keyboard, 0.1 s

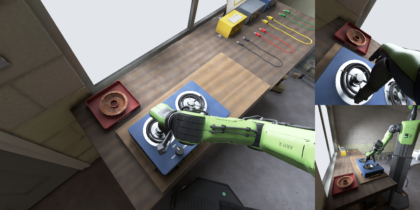R 0 553 212, 1 100 1, -57 -1 82, 69, tips 15 -12 123, 15 102 125, 7 43 74, -10 40 66. Base. Camera 696, -1 88 47, 100 2 0

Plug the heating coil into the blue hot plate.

> r2 z2
